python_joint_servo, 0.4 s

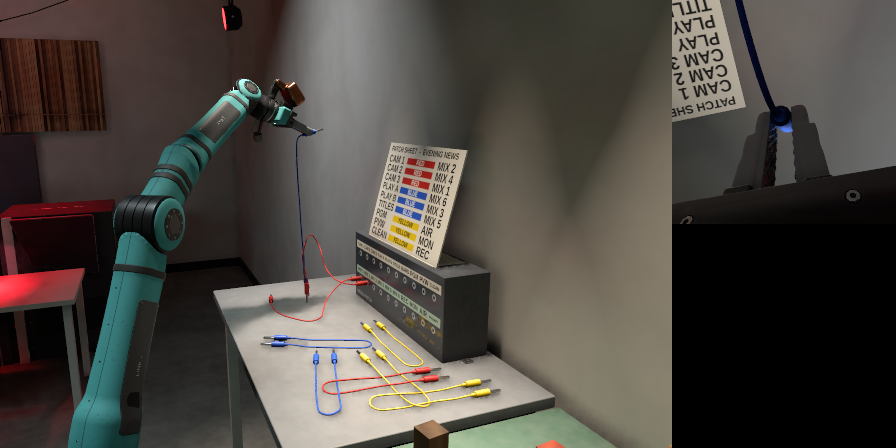R joints -65 20 44 -43 67 44, 560 729 550, 84 30 -45, -34 94 0, 13. Camera 390 -941 604, 15 97 -20, 99 -15 -1
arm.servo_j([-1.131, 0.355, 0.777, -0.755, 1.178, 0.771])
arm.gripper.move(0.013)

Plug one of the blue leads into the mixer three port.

arm.servo_j([-1.103, 0.213, 0.901, -0.647, 1.301, 0.725])
arm.gripper.move(0.000)
